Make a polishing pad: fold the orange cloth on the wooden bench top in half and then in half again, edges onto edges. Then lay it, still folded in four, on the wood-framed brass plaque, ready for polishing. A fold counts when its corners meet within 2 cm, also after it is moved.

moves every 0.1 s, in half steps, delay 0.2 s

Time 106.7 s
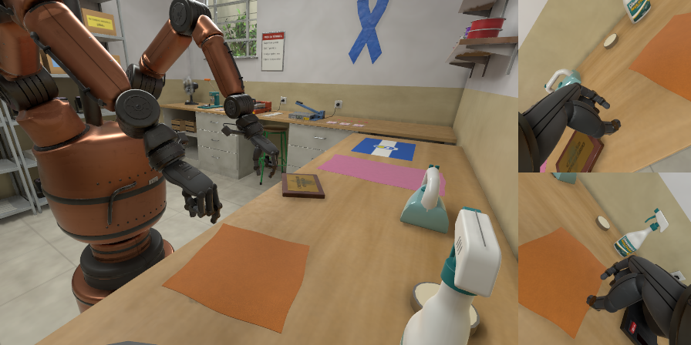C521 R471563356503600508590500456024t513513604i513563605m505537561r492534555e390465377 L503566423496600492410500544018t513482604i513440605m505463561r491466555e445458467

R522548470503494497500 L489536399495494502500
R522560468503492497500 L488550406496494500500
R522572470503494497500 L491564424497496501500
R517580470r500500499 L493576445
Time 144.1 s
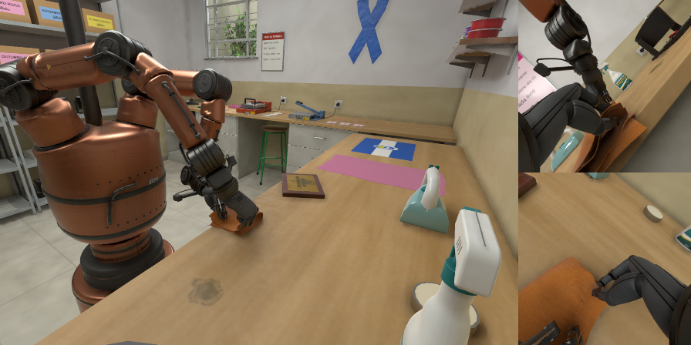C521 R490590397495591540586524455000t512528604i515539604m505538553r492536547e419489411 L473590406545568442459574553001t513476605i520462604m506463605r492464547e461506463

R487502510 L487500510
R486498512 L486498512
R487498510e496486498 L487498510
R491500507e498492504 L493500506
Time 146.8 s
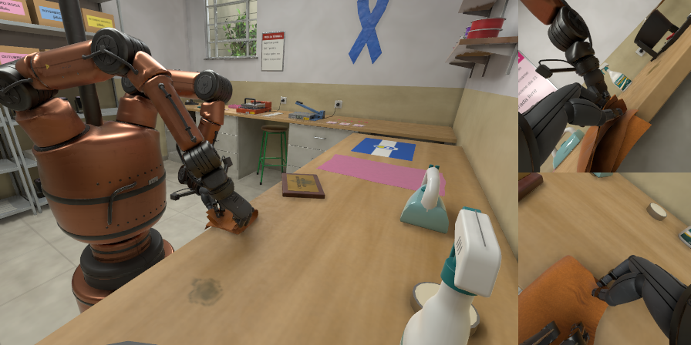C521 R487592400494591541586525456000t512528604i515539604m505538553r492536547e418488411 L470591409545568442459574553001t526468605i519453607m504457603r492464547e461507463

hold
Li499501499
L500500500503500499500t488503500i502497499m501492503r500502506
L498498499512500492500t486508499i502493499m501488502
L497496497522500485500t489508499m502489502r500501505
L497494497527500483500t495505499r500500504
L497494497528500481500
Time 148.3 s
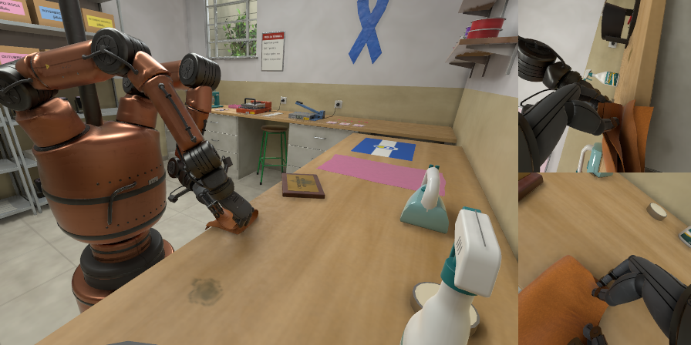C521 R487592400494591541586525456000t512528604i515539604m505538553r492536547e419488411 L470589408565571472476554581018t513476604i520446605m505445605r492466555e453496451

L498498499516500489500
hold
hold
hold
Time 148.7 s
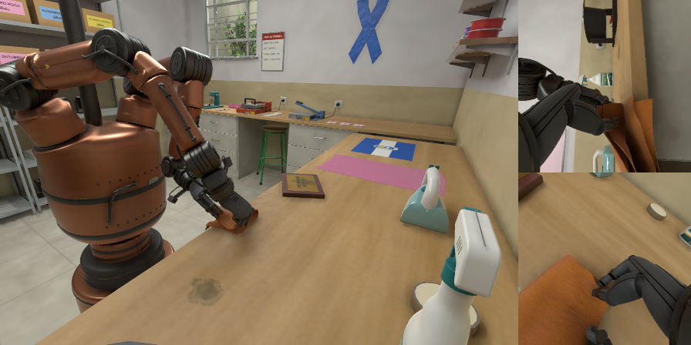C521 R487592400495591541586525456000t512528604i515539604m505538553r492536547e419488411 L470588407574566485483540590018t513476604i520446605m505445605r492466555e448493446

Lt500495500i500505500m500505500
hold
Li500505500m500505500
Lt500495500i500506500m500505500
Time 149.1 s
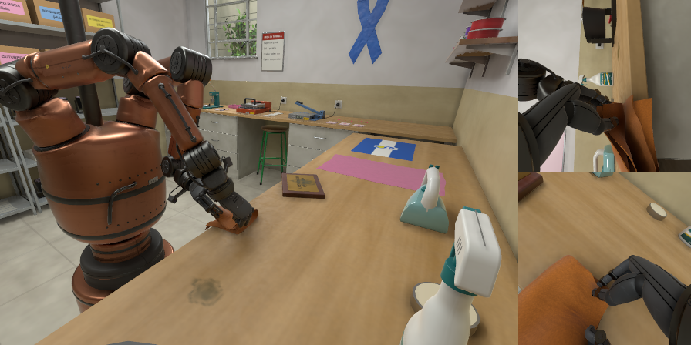C521 R487592400495591541586525456000t512528604i515539604m505538553r492536547e419488411 L470588408574566485483540590014t513474605i520448605m505447605r492466555e448493446

Li500505500m500505500
Lt499496500i500506500m500505500
Lt499495500i500506499m500505500
Lt500495500i500506499m500506500
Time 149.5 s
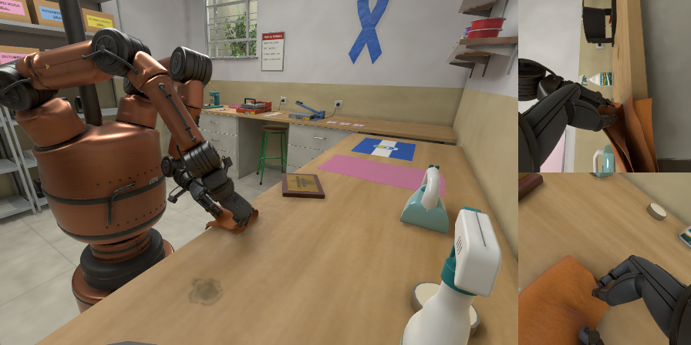C521 R487592400495591541586525456000t512528604i515539604m505538553r492536547e418488411 L470588408574566485483540590003t513469605i520454606m505453605r492466555e448493446

Lt500493499i499507498m500507499
Lt500495499i499504499m500504499
Lt501486496i497506498m499507496r500500499
Lt501479492i496509496m498511494r500500497
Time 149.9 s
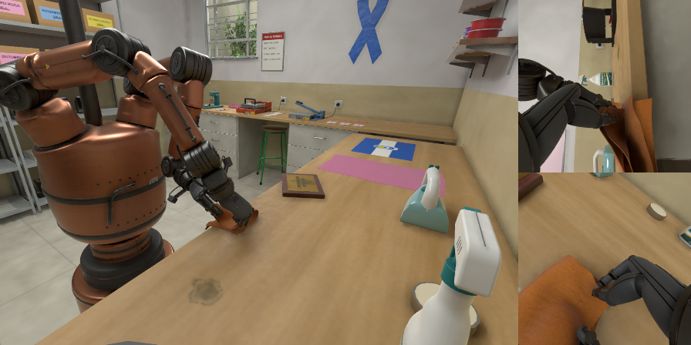C521 R487592400494591541586525456000t512528604i515539604m505538553r492536547e418488411 L470588408574566485483540590001t513470606i522457606m506456607r492466555e448493446

Lt502474490i496511495m498513493
hold
Lr500500498
Lr500500498
Lr500500498
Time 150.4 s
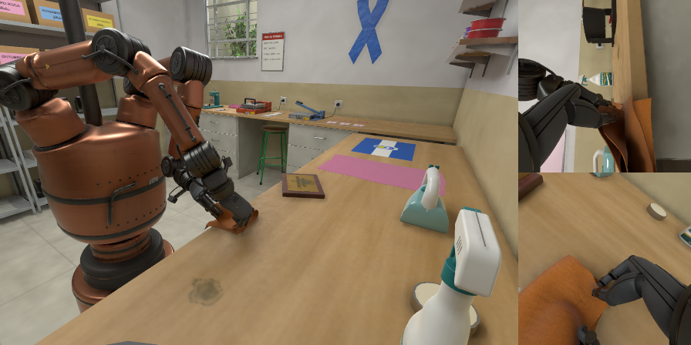C521 R487592400494591541586525456000t512528604i515539604m505538553r492536547e418488411 L470588408574566485483540590000t513469606i521457606m506455607r492466552e448493446

Lr500500498
Lr500500498
R500496500 L500498500497500501500r500499498
R501488503 L502488505488500508500r500499498
R503478503500502500500 L506476511476500516500
R504474506498504499500 L508472512470500520500r500499499
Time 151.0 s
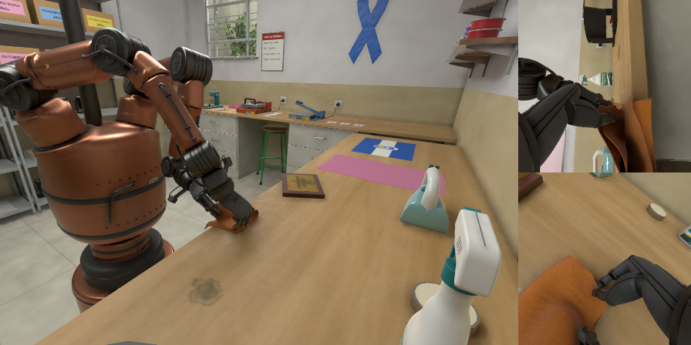C521 R487591400495591541586525456000t512528604i515539604m505538553r492536547e418488411 L470588408573566484482541589000t513469606i521457606m507455607r492465549e448493447

R505474509 L508472512467500521500r500499499
R504474506 L506472511467502521500
R503472503500502500500 L506474511470502520500
R502472505 L508472512470500520500
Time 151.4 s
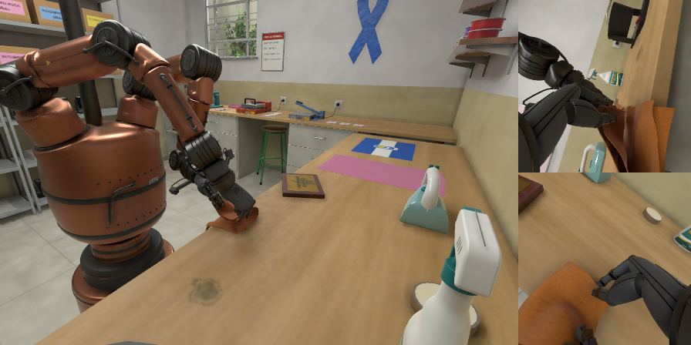C521 R488586401496591540586524454000t512528604i515539604m505538553r492536547e418484413 L471582410563571468475558578000t513469606i521457606m507455607r492464547e454490454

R503470508500502500500 L507468514467500521500
R503468503 L505468513468502519500
R503468503498502499500 L506470511470502520500
R501470503497502501500 L505470509470500520500
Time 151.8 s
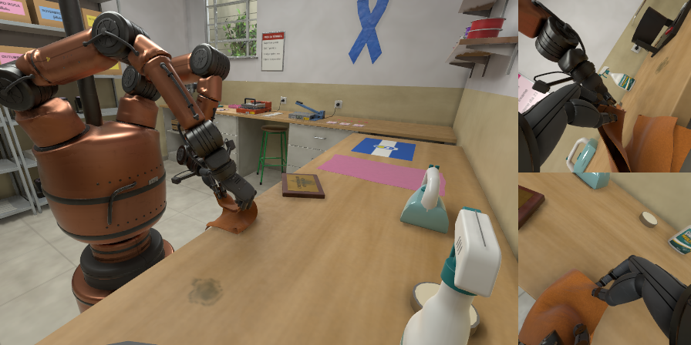C521 R489579402496592540585524453000t512528604i515539604m505538553r492536547e417480416 L472576412552570450465570562000t513469606i521457606m507455607r492464547e459489463

R500468500497502501500 L503470508468500519500
R500468500497502501500 L504468506466500518500
R498468499497502503500 L502470505467498516500
R498468499494502504500 L501470503467498516500
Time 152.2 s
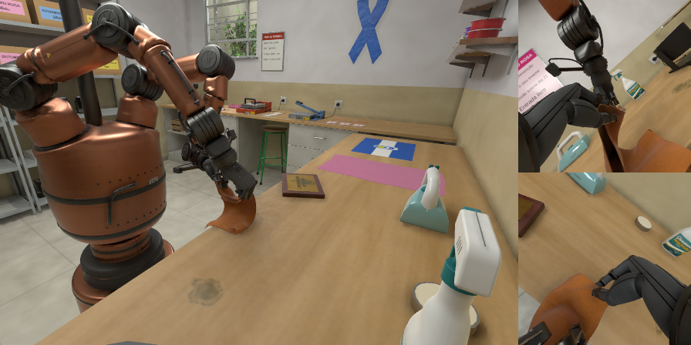C521 R489573403497592539584523451000t512528604i515539604m505538553r492536547e416475420 L473569413542563434454577544000t513469606i521457606m507455607r492464547e463489471

R499466497494502504500 L499470502467498516500
R497464497494502504500 L499466502467498516500
R496462494495500502500e494486528 L499464502468498514500
R496462494495500502500e493486525 L497462501466498514500
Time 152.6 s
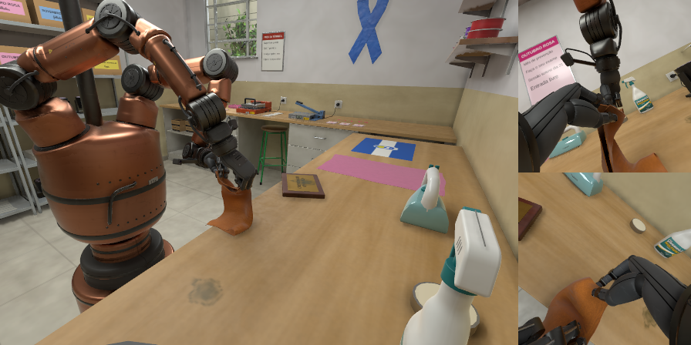C521 R489565402495594535583524449000t512528604i515539604m505538553r492536547e415471425 L473562413536549420444579523000t513469606i521457606m507455607r492464547e465491477

R497462497494502504500 L497464501467500516500
R495460496494502504500 L496466498467500516500
R494460493494502504500 L494464498467498516500e511528535
R492462488 L493464495467498516500e514542549
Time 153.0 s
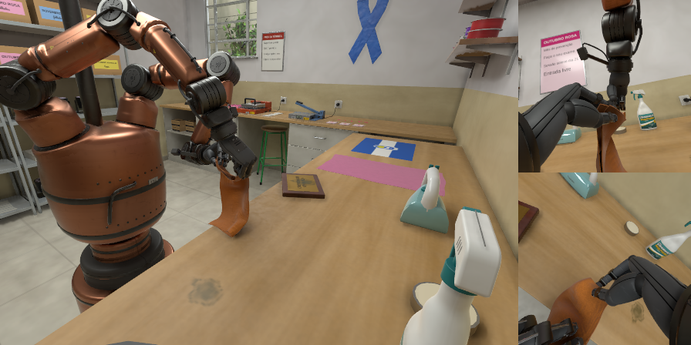C521 R488557401493595531582523447000t512528604i515539604m505538553r492536547e413468431 L473553413532531410434575503000t513469606i521457606m507455607r492464547e467493481

R492462488497500503500 L492464492467498516500e512548549
R487458479494502504500 L487460484465498515500e508558538
R481454472494502504500 L483458478466498514500e503560528
R477452468494502504500 L479456473466498514500e499566517
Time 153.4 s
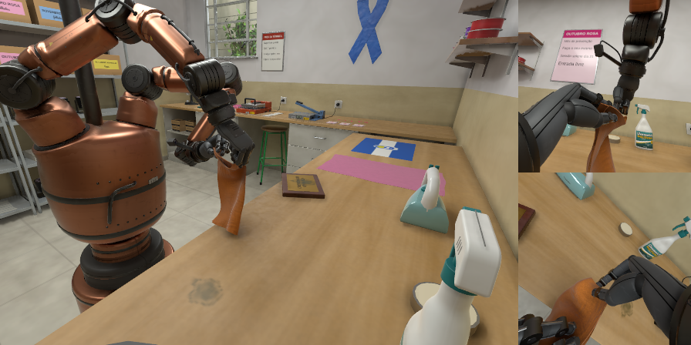C521 R486548398491596528581523446000t512528604i515538604m505538553r492536547e411464433 L471544411531511406425565483000t513469606i521458606m507456607r492464547e469501490

R476454464494502504500 L477456468466498514500e494572504
R476456464494502504500 L475458467466498514500e489580495
R476454464495502502500 L475456467466496514500e482584486
R476454466497502503500 L477458468466496514500e478576475
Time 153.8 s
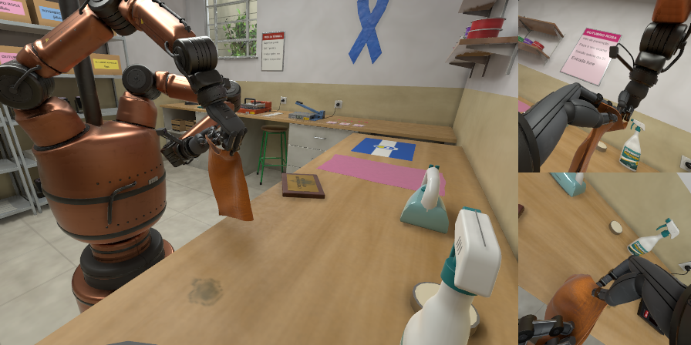C521 R481538390488597523579523443000t512528604i515538604m505538553r492536547e408459434 L467534405533490406420549467000t512469606i521458605m507456607r492464547e469516494

R479460469497502503500 L478462471469498511500e479558469
R489476480 L486478483482500507500e485534478
L495492496e495512496
R500500500499500502500
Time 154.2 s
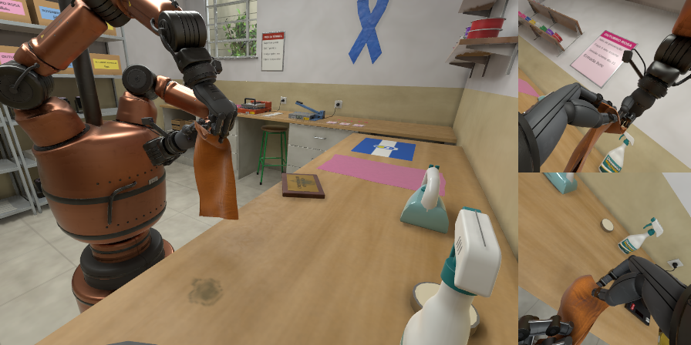C521 R476529383487597521577523441000t512528604i515538604m505538553r492536547e405455432 L462525398537472411417532455000t512469606i521458605m507456607r492464547e465532489

hold
hold
hold
hold
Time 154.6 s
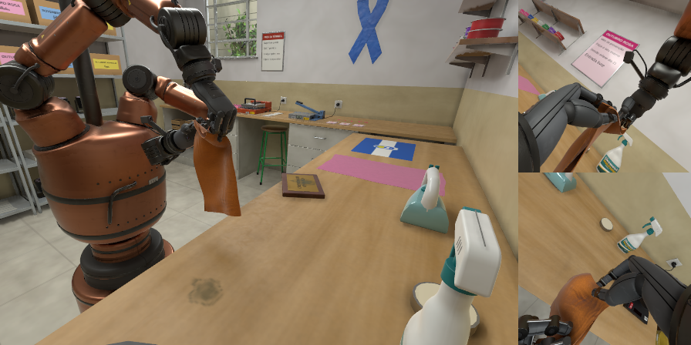C521 R476529383486597520577523441000t512528604i515538604m505538553r492536547e405455432 L463525398537471412416531455000t512469606i521458605m507456607r492464547e464534488

hold
hold
hold
hold
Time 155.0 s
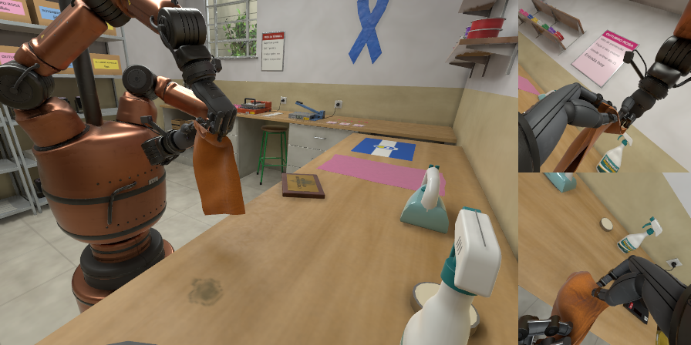C521 R476529383486597520577523441000t512528604i515538604m505538553r492536547e405455432 L462525398537471412416531455000t512469606i521458605m507456607r492464547e464533488

hold
hold
hold
hold
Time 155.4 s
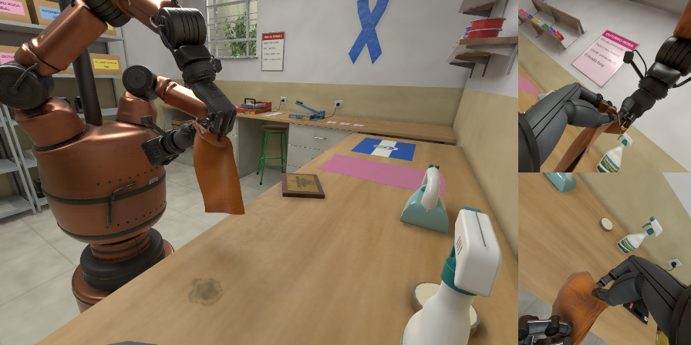C521 R476529383486597520577523441000t512528604i515538604m505538553r492536547e405455432 L462525398537471412416531455000t512469606i521458605m507456607r492464547e464533488

hold
hold
hold
hold
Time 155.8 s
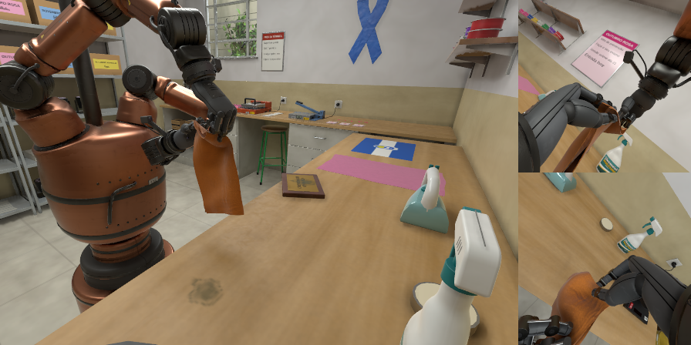C521 R476529383486597520577523441000t512528604i515538604m505538553r492536547e405455432 L462525398537471412416531455000t512469606i521458605m507456607r492464547e464533488

hold
hold
hold
R500522511489500506500 L498520510493500501500e489530510
R501544522477500514500 L498540521488500503500e479556524
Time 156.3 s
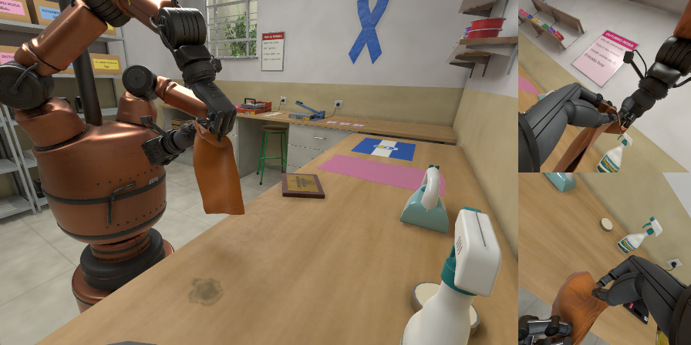C521 R476529383486597520577523441000t512528604i515538604m505538553r492536547e405455432 L462525398537471412416531455000t512469606i521458605m507456607r492464547e464533488

R508552532473500517500 L504548532486500507500e479552528
R512552538476500516500 L508548536484500506500e484538528
R518546540482500512500 L514544539480500507500
R524538545488500508500 L520538544476500509500
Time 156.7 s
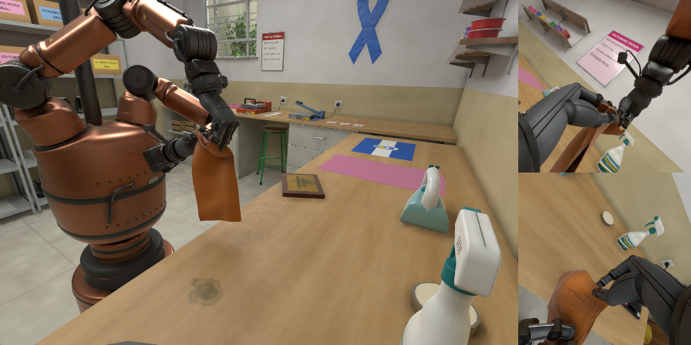C521 R476536387478597507575522438000t512528605i515538604m505538553r492536547e408462442 L463532402538466414416526453000t512469606i521458605m507456607r492464547e461542492

R531534548491500505500 L528534547476500509500
R532532551495500502500 L531532548476500509500
R533532549497500503500 L531532548479500508500
R531532548497500503500 L531532548484500506500
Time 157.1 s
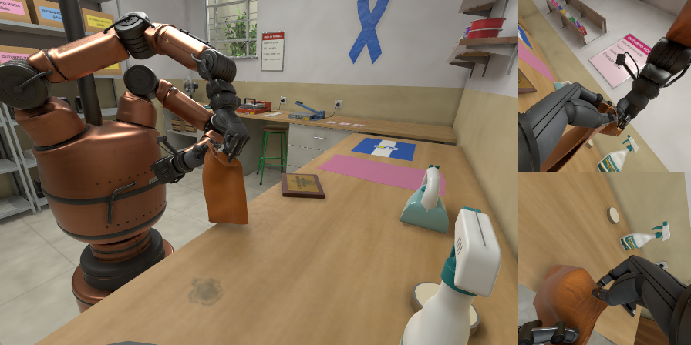C521 R481545396471596497574520435000t512527605i515538604m505538553r492536547e412474451 L467541411541455420415513449000t511469606i521459605m506456607r492464547e458548499

R530534546 L530534548490502502500
R532536547 L530536548
R531536544 L530536548499500502500
R529536543 L530534546
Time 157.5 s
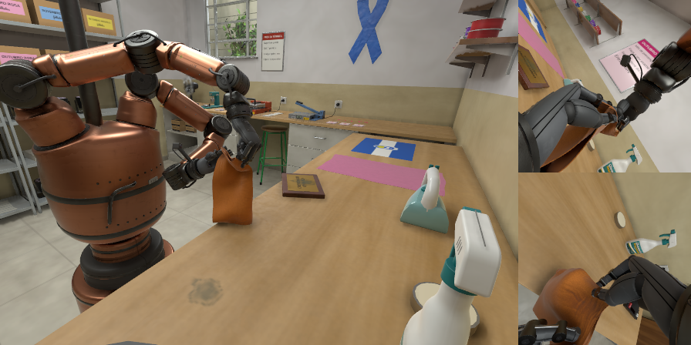C521 R488552406469595494573520435000t512528605i515538604m505538553r492536547e415484455 L474547421543448426414503449000t511469606i521459605m506456607r492464547e456550508

R529536543 L530536546
R531536544 L530536546
R530536541 L529534545
R527532538 L526530540
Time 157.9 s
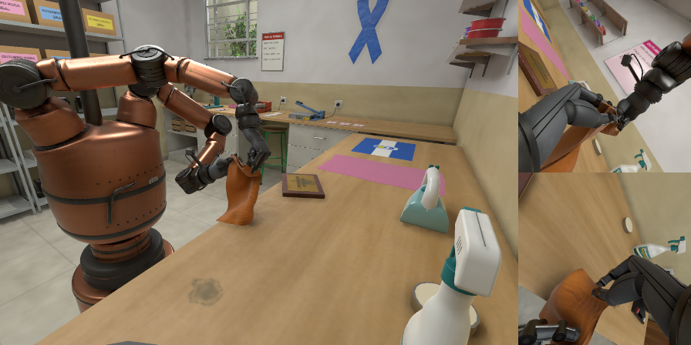C521 R495561417469595494573520435000t512528605i515538604m505538553r492536547e417493454 L481557432543448426414502449000t511469606i521459605m506456607r492464547e455550516

R517518522 L515520526
R505506504 L505506509
hold
hold
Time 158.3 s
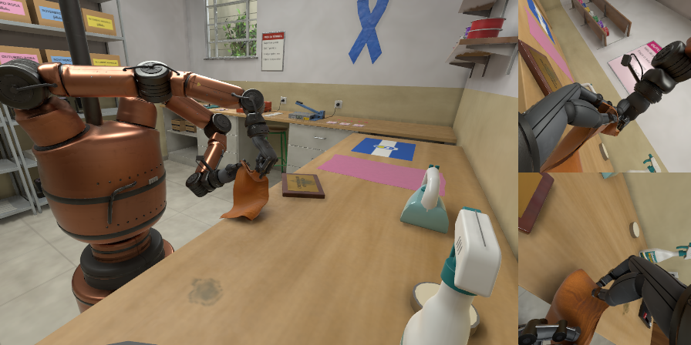C521 R500567425469595494573520435000t512528605i515538604m505538553r492536547e420503449 L486563440543448426414502449000t511469606i521459605m506456607r492464547e454550522

R501498498
hold
hold
hold
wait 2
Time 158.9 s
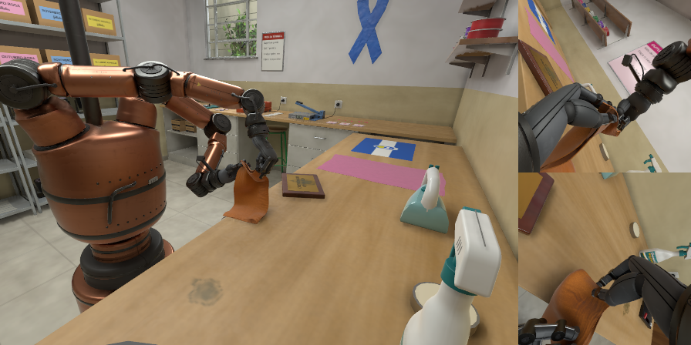C521 R500567425469595494573520435000t512528605i515538604m505538553r492536547e420503449 L486563440543448426414502449000t511469606i521459605m506456607r492464547e454549522

R500502496506498496500 L497500497519500491500
R499506491512496492500 L497504492540502482500
R499508491513498490500e496484514 L497504492548502479500
R499508493512498492500 L496504489548502479500
R499508491512496492500 L496506489548502479500
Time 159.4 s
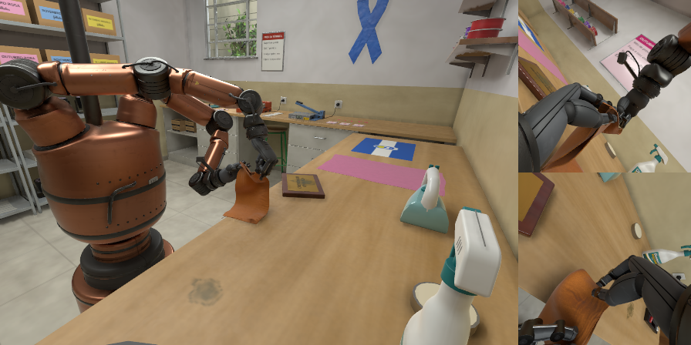C521 R500568424473596500575521437000t512528605i515538604m505538553r492536547e419500450 L486564439538460417415519451000t511469606i521459605m506456607r492464547e456546522

R501508492515496491500 L497506488548502479500
R499512491515498491500 L495508487547502481500
R499512491512498492500 L494510484547502481500
R498514490512498492500 L495512482548502479500
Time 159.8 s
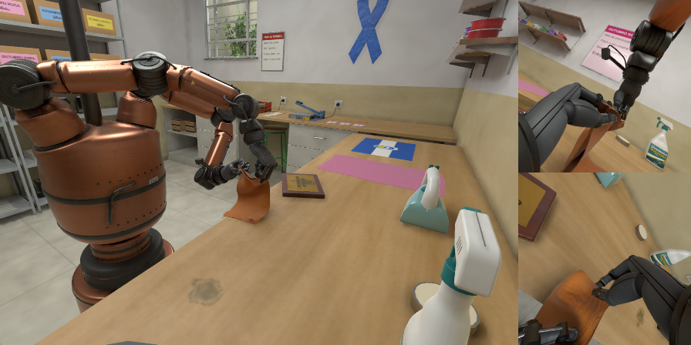C521 R501570423478597508577522441000t512528604i515538604m505538553r492536547e419497451 L485566436534484407419545463000t511469606i521459605m506456607r492464547e460537523

R498516488514496493500 L495514482548500479500
R499520487514496493500 L493516480546500479500
R501520487515496491500 L492520477546502479500
R500522489514496493500 L491522475547502481500
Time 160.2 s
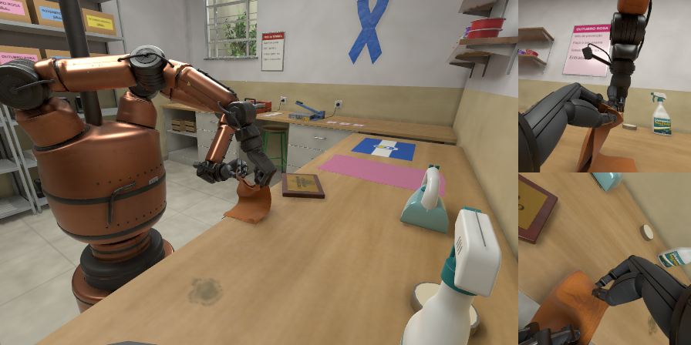C521 R501574421484597518580524445000t512528604i515538604m505538553r492536547e419494447 L484571432533517407428568487000t511469606i521459605m507456607r492464547e464528521

R499522487512496492500 L491522475547500481500
R499524487513496490500 L490524474546502479500
R498526484514496493500 L488528471546502479500
R499532482514496493500 L488536467546502479500
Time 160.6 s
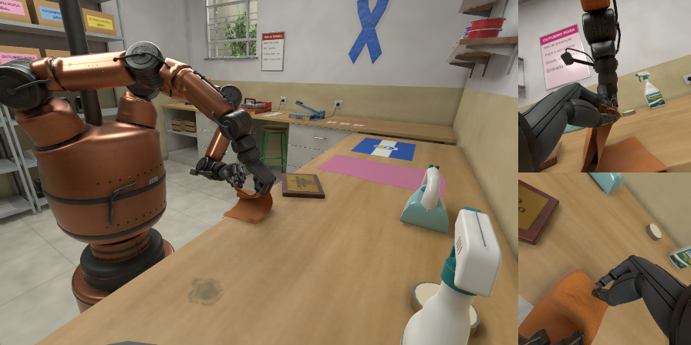C521 R501579418489596527583524450000t512528604i515538604m505538553r492536547e420492440 L482577427537544418440578515000t511469606i521459605m507455607r492464547e467520516

R499536482514496493500 L485542463545502480500
R498532484512496492500 L486538466540502482500
R499526487511498494500 L488530471533502484500
R499514493 L491518485519500491500
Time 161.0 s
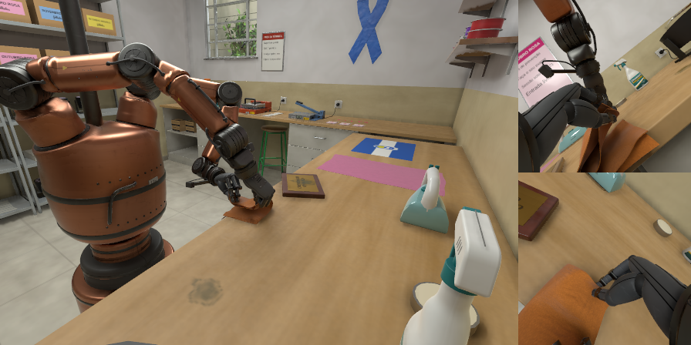C521 R501586415493593536586524455000t511528604i515538604m505538553r492536547e422494429 L480585421543561434451578540000t511469606i521458605m507456607r492464547e469517505

hold
R501498503 L497498501
hold
hold
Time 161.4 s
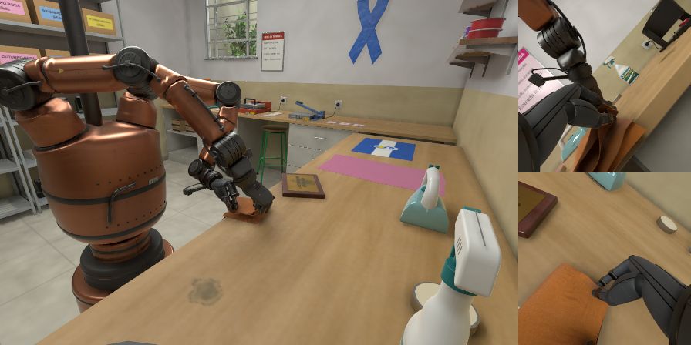C521 R501589413495591541587525457000t511528605i515538604m505538553r492536547e422496423 L479589417548568444457574552000t511469606i521458605m507456607r492464547e469517498

R502506501 L498504499
R502514501 L496510500
R500516500 L493512501500502500500
R496512498501504498500 L493510501500506500500
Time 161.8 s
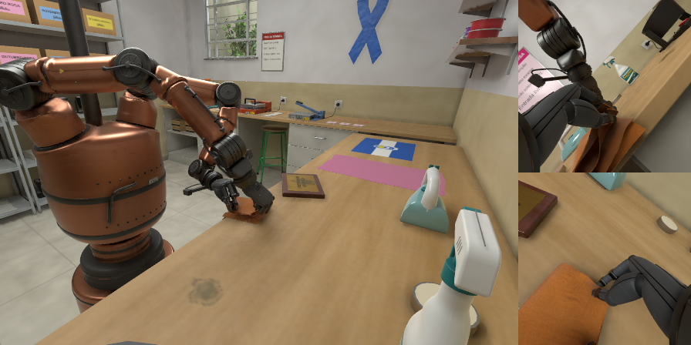C521 R501590413495591541587524457000t511528605i515538604m505538553r492536547e422497423 L479590417548568444457574552000t511469606i521458605m507456607r492464547e469517498

R492506494501510498500 L489506500499510502500
R489502491500512500500e499490508 L486500503499512502500
R488498493500512500500 L488496503500512500500
R487498494500512500500 L488494503500512500500
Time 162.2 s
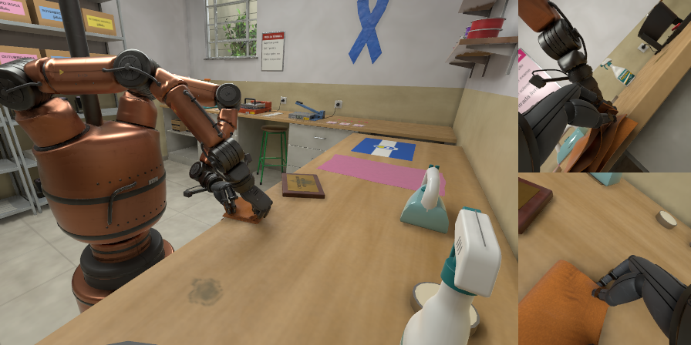C521 R499593412497591541585524453000t511527605i515538604m505538553r492536547e422498423 L478592417545568442459574554000t511469606i521458605m506456607r492464547e469518498

R493498497 L491488501
R499496497 L496484500
L496488500
hold
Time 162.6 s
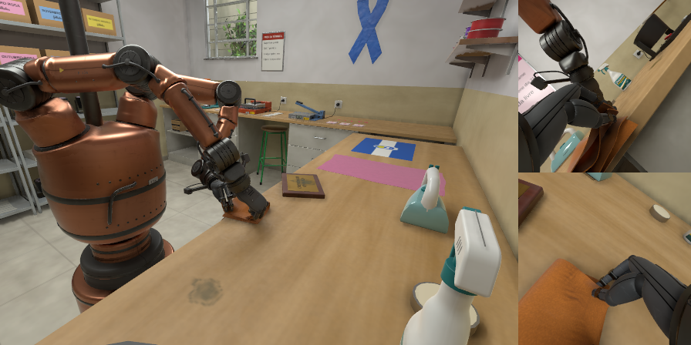C521 R497593411499591541582525448000t511527605i515538604m505538553r492536547e422495424 L476590418542568439463574557000t511469606i521458605m506456607r492464547e469516499

L498496499497502501500
hold
hold
L496498500
